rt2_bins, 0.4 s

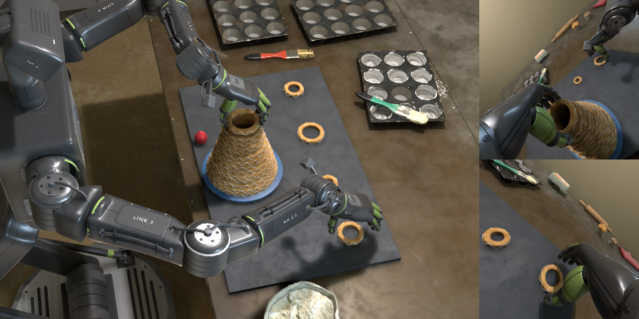R 689 -245 854, 2 0 -100, 99 10 2, 80, tips 15 -1 124, 21 94 126, 4 95 125, -13 95 122, -28 96 107. L 484 -4 1013, 2 0 -100, -99 10 -2, 73, tips 15 -2 124, 21 -89 125, 4 -91 125, -13 -85 122, -27 -87 109. Base. Camera 202 -1134 2288, 15 62 -77, 97 -23 0

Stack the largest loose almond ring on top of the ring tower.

0 128 128 128 128 128 128 41 128 128 128 128 128 128 128 128 128 128 128 128 128 128 128 127 129 125 128 128 128 100 128 128 128 128 128 128 128 128 128 128 128 128 128 128 128 128 128 128
